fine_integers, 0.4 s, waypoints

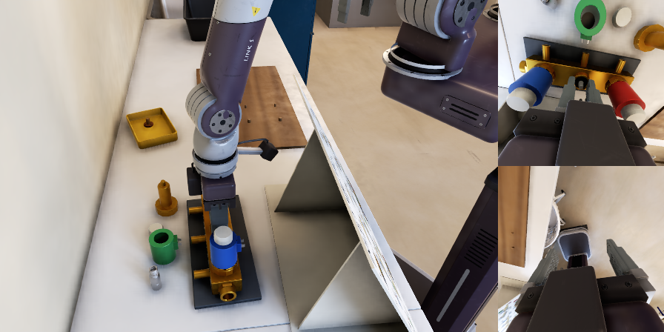R 453 -145 217, 0 0 -100, 0 -100 0, 94. L 157 560 69, 0 0 -100, 87 -50 0, 24. Base. Camera -235 828 571, 59 -51 -63, -64 -77 2
45289,-14532,21677,31405,2,-28,9400,15699,56038,6916,27129,15757,-18,2374,0,0,0

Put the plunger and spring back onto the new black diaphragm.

45288,-14547,21675,31415,2,-18,9400,15576,58964,10203,27133,15759,9,2974,5,0,0
